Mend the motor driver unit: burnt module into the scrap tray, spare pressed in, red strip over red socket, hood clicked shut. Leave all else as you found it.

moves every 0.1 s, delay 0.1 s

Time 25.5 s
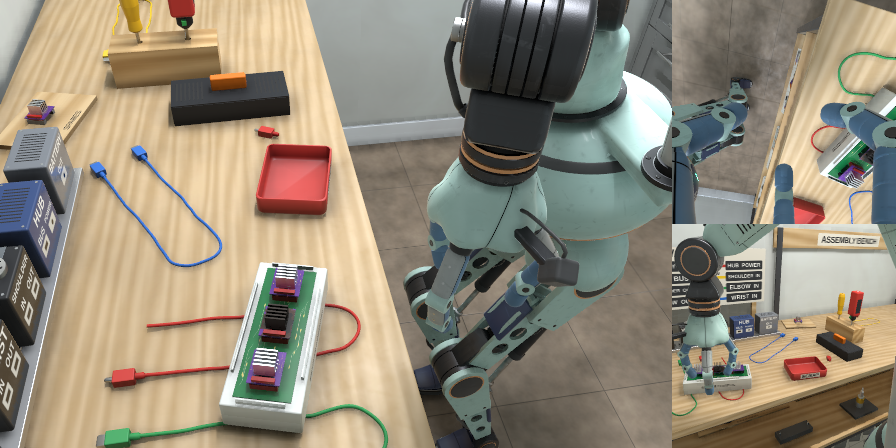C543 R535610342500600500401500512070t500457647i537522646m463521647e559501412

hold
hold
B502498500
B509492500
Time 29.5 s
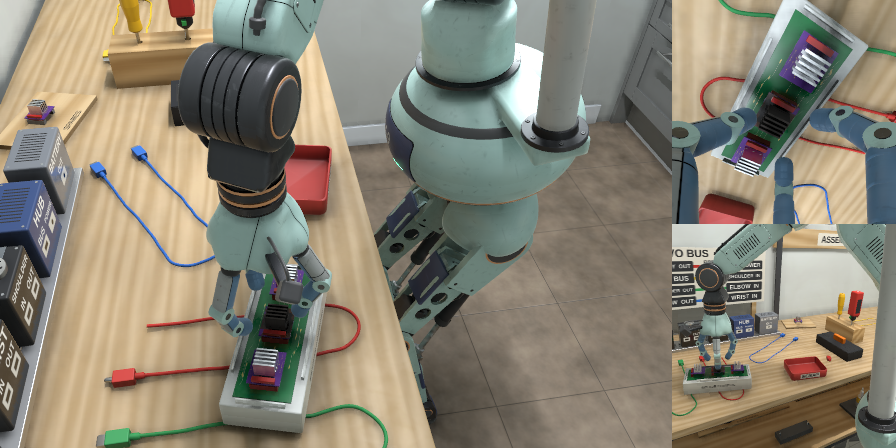C543 R486627352500600500401500513047t500468646i526515645m473515645e515515418

R500511499
R499507500
R499504500
R500501500
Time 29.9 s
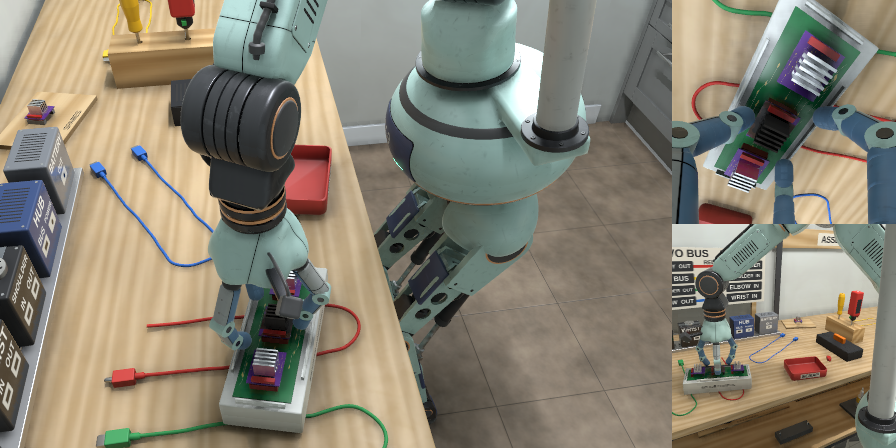C543 R485632352500600500401500513057t500464647i531518646m468518647e514518416

hold
hold
Rt500505500i496498500m504497500
hold
Rt500505500i496498500m504497500
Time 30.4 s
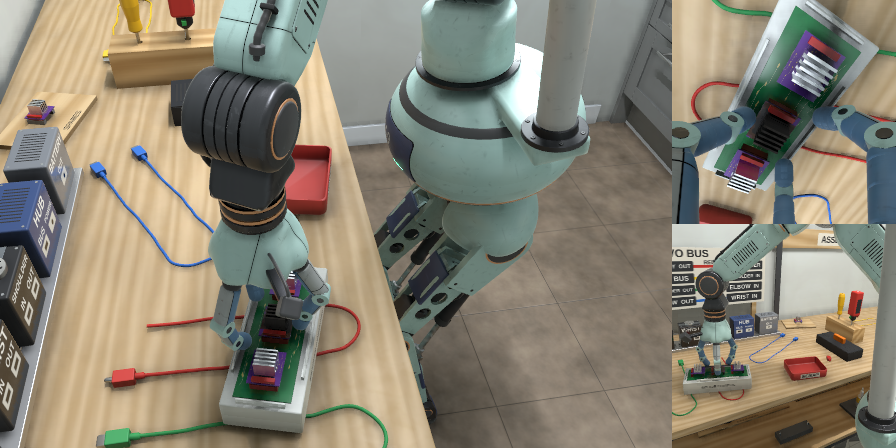C543 R485632352500600500401500513053t500466647i530518646m470517647e513518416

Rt500500499i496497500m504498500
Rt500499500i496497500m504498500
Ri496498500m504498500
Ri496498500m504498500
